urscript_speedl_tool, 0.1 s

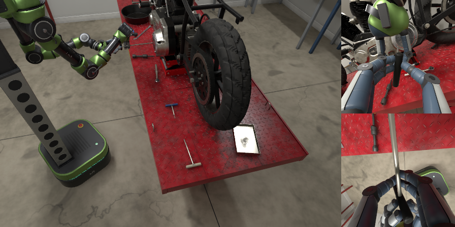R -299 940 1450, -6 97 25, 24 26 -94, 0, tips 0 -4 143, 12 3 145, -12 2 145. L -344 915 1425, 97 0 25, 21 51 -84, 10, tips 0 14 144, 12 -13 146, -12 -14 146. Base. Camera 1906, 2 76 65, 100 -2 0

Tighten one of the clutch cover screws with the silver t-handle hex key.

speedl(in_tool([0.000, 0.000, 0.000, 0.00, 0.00, 0.00]), a=5) # right
rq_move(255) # right
set_thumb([0.000, 0.000, 0.000]) # right
set_index([0.000, 0.000, 0.000]) # right
set_middle([0.000, 0.000, 0.000]) # right
speedl(in_tool([-0.001, 0.007, 0.001, 0.00, 0.00, 0.49]), a=5) # left
rq_move(255) # left
set_thumb([0.000, 0.000, 0.000]) # left
set_index([0.000, 0.000, 0.000]) # left
set_middle([0.000, 0.000, 0.000]) # left
set_base([0.000, 0.000, 0.00])
